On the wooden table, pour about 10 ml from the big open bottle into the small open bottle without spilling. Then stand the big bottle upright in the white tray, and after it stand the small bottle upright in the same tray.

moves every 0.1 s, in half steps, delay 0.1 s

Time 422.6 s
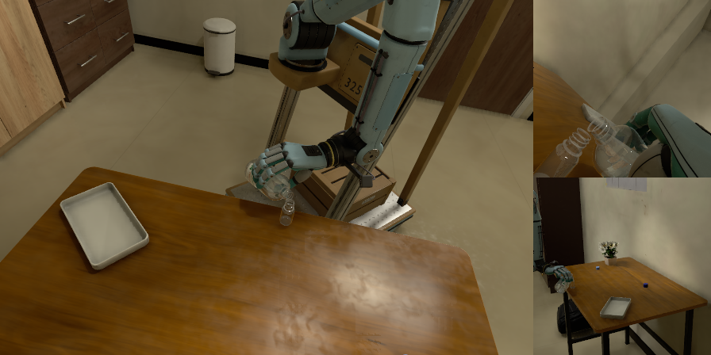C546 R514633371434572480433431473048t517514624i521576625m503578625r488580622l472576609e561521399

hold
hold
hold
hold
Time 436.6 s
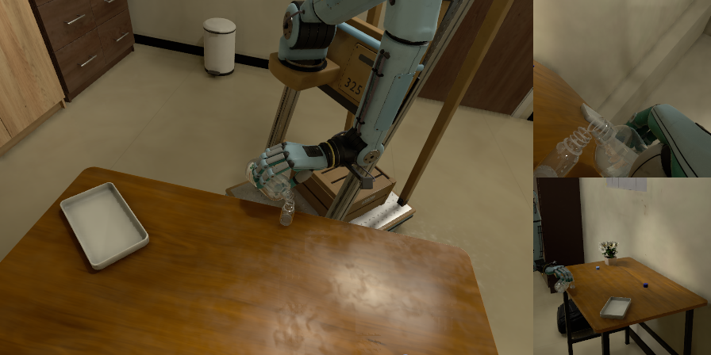C546 R514633371432571481434430472048t517514624i521576625m503578625r488580622l472576609e561521399

hold
hold
hold
hold
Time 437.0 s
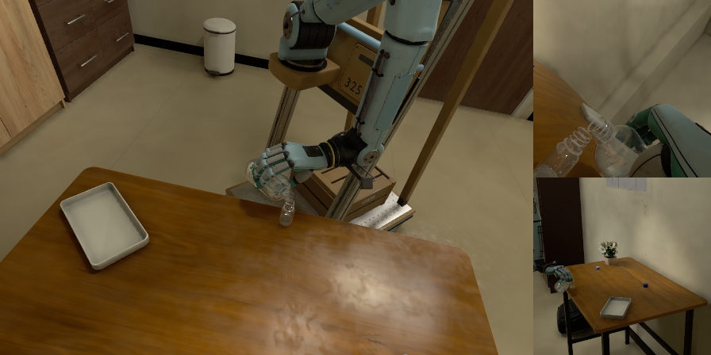C546 R514633371432571481434430472048t517514624i521576625m503578625r488580622l472576609e561521399

hold
hold
hold
hold
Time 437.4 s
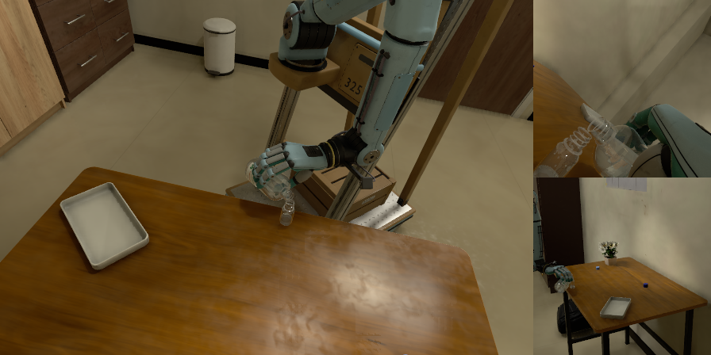C546 R514633371432571481434430472048t517514624i521576625m503578625r488580622l472576609e561521399

hold
hold
hold
hold
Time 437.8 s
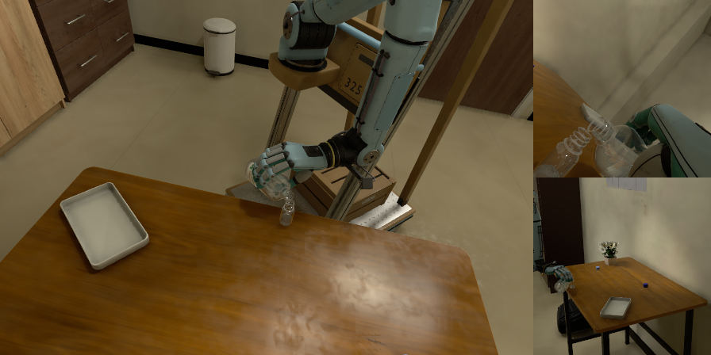C546 R514633371432571481434430472048t517514624i521576625m503578625r488580622l472576609e561521399

hold
hold
hold
hold
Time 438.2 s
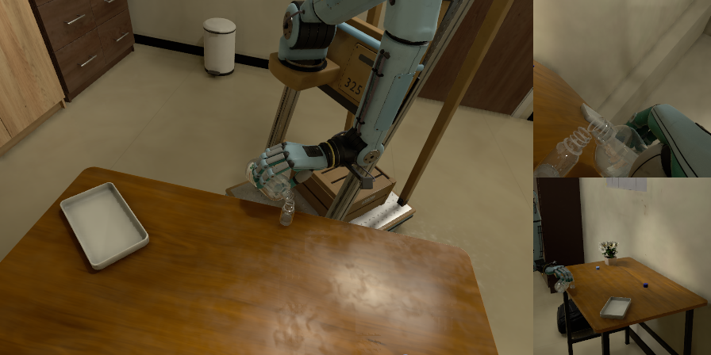C546 R514633371432571481434430472048t517514624i521576625m503578625r488580622l472576609e561521399

hold
hold
hold
hold
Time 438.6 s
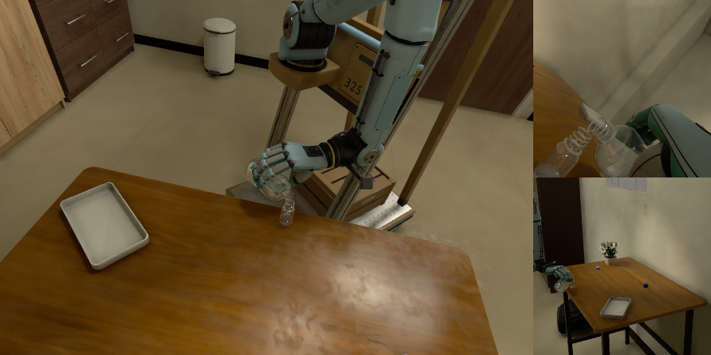C546 R514633371432571481434430472048t517514624i521576625m503578625r488580622l472576609e561521399

hold
R501496503501500503500
hold
hold
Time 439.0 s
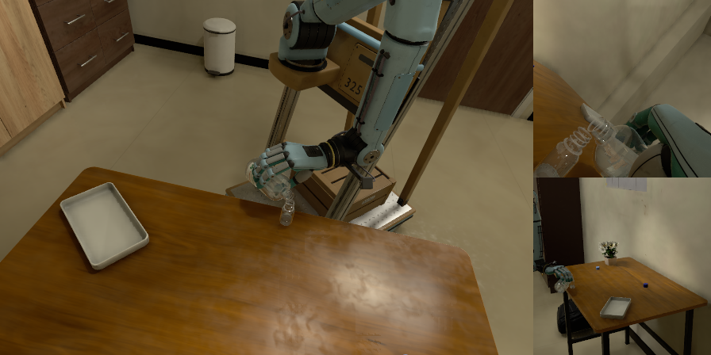C546 R514633371432571481434430472048t517514624i521576625m503578625r488580622l472576609e562521399

hold
hold
R502496501
hold
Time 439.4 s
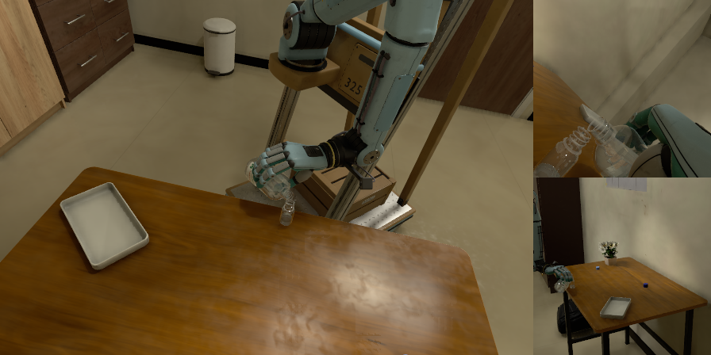C546 R514633371432571482435430471048t517514624i521576625m503578625r488580622l472576609e562521399

hold
hold
hold
hold
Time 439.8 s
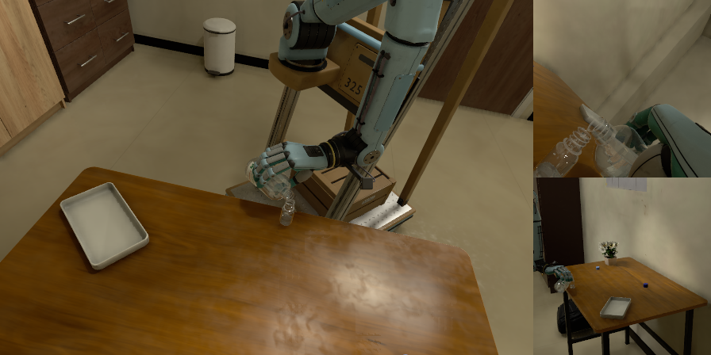C546 R514633371432571482435430471048t517514624i521576625m503578625r488580622l472576609e562521399

hold
hold
hold
hold
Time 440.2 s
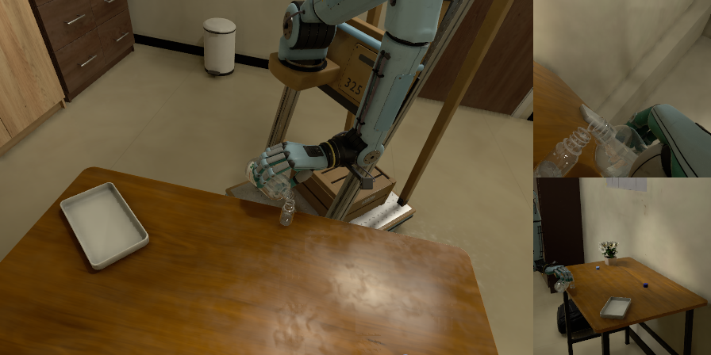C546 R514633371432571482435430471048t517514624i521576625m503578625r488580622l472576609e562521399

hold
hold
hold
hold
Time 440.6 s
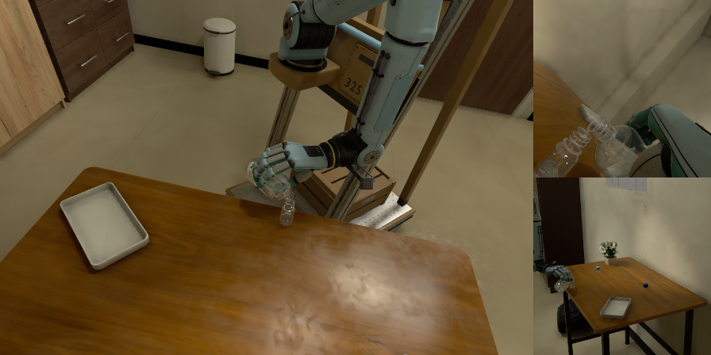C546 R514633371432571482435430471048t517514624i521576625m503578625r488580622l472576609e562521399

R501496503502500501500
hold
hold
R500498500
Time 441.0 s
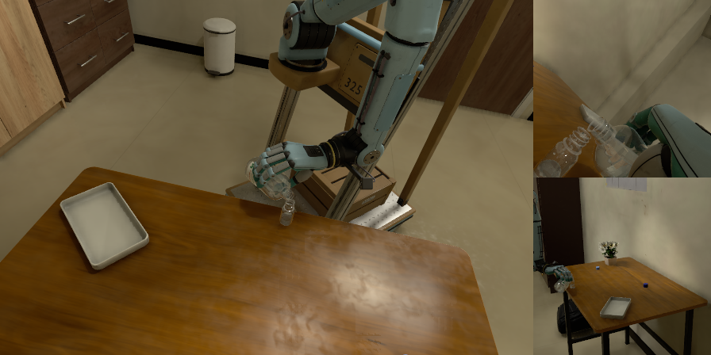C546 R514632371431570482435429471048t517514624i521576625m503578625r488580622l472576609e562521399

hold
hold
hold
hold
